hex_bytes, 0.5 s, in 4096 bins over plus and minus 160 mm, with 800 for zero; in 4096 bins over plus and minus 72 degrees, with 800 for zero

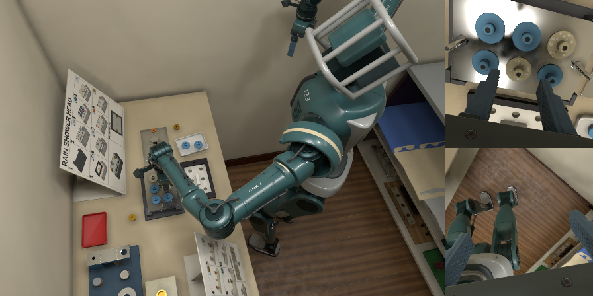R 332 848 987, 0 100 0, 46 0 89, 110. L -141 1113 523, -2 100 0, -22 -1 97, 43. Base. Camera 1195, 5 85 52, 100 -6 0

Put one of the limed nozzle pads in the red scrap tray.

8008008008008008000007BC7F785A7FE9BF7FAC47800800800
